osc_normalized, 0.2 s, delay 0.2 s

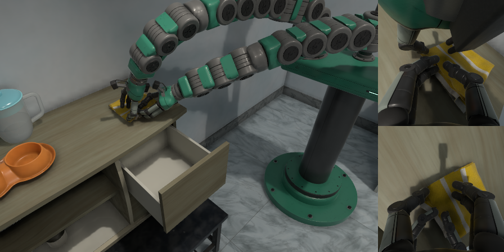R 869 -491 825, 21 -35 -91, -44 -87 24, 43, tips 0 -31 146, 12 29 146, -12 29 147. L 827 -462 825, 56 -67 -48, -66 -72 22, 6, tips 0 12 145, 12 -11 146, -12 -11 146. Camera 1279 233 1407, -55 -55 -64, -70 72 -2

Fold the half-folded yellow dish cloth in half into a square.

[0.000, 0.000, 0.000, 0.000, 0.000, 0.000, 0.25, 0.000, 0.000, 0.000, 0.000, 0.000, 0.000, 0.000, 0.000, 0.000, 0.000, 0.000, 0.000, 0.000, 0.000, 0.000, 0.91, 0.000, 0.000, 0.000, 0.000, 0.000, 0.000, 0.000, -0.003, 0.006]
